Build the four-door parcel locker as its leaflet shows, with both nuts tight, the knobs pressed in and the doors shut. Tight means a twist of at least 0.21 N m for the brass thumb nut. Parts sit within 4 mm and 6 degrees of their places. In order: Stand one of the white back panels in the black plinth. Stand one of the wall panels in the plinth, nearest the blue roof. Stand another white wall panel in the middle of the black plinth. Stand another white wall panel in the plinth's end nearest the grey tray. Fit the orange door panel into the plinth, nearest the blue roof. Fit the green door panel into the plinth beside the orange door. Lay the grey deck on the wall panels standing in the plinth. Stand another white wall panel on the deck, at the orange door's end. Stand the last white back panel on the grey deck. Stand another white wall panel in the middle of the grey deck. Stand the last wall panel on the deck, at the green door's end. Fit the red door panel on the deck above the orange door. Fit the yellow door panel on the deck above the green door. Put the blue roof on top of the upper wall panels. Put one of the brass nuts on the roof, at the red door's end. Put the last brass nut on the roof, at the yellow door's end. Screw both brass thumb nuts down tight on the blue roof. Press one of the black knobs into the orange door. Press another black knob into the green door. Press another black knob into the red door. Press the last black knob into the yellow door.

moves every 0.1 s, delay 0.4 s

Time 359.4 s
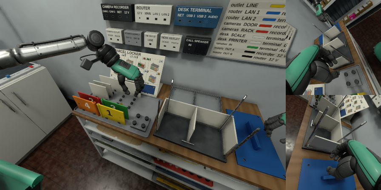C543 R624606307500600500430500572024t515527624i521567626m504567625r488567622l473570609e625545212 L486581345505600502402504518017t515469624i521437626m504437625r488436622l472434610e395533299 E515540

L461515517500482501500
L461515517500482501500
L461515518500481501500
L462516518499481501500
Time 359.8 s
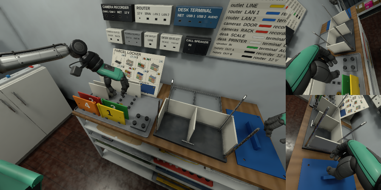C543 R624606307500600500430500572024t515527624i521567626m504567625r488567622l473570609e625545212 L470587352504600501401504491017t515469625i521437626m504437625r488436622l472434610e388534291 E515540

L463517518499481500500
L463516518500481500500
L461516517500481501500
L461515517500481501500
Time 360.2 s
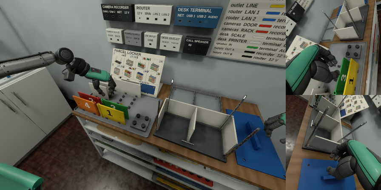C543 R624606307500600500430500572024t515527624i521567626m504567625r488567622l473570609e625545212 L454594359502600502406503465017t515469625i521437626m504437625r488436622l472434610e383536284 E515540

L460516517500481501500
L460517519500481501500
L459518519499482501500
L463518518500484500500
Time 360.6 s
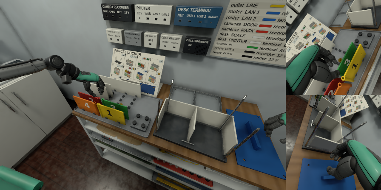C543 R624606307500600500430500572024t515527624i521567626m504567625r488567622l473570609e625545212 L439600367502600501419502441017t515469625i521437626m504437625r488436622l472434610e381537280 E515540

L468518516500485500500
L477515512500487501500
L485513507500489501500
L492511504500493501500e501498503
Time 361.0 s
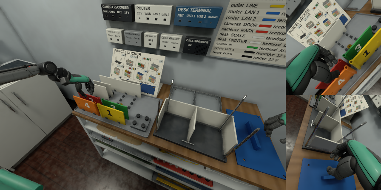C543 R624606307500600500430500572024t515527624i521567626m504567625r488567622l473570609e625545212 L422607374501600500437501422017t515469625i521437626m504437625r488436622l472434610e381538279 E515540

L495511502
hold
L499503500
L500500500
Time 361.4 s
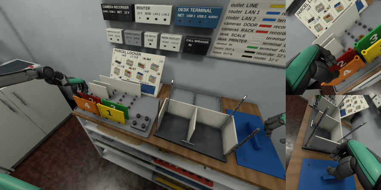C543 R624606307500600500430500572024t515527624i521567626m504567625r488567622l473570609e625545212 L412614379501600500453500412017t515469625i521437626m504437625r488436622l472434610e382539281 E515540

hold
hold
hold
L500504500500499500500
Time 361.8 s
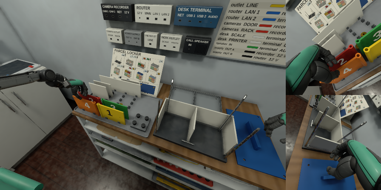C543 R624605307500600500430500572024t515527624i521567626m504567625r488567622l473570609e625545212 L410617380500600500455500410017t515469625i521437626m504437625r488436622l472434610e382539282 E515540

L500509500
L500513499
L500512499
L500511499
L500508500
L500505499
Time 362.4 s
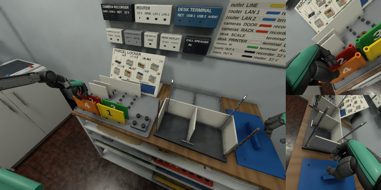C543 R624605307500600500430500572024t515527624i521567626m504567625r488567622l473570609e625545212 L410618380500600500456500410017t515469625i521437626m504437625r488436622l472434610e382539283 E515540

hold
L500500500
hold
Lt500497500i500504500m500503500r500503500l500504500
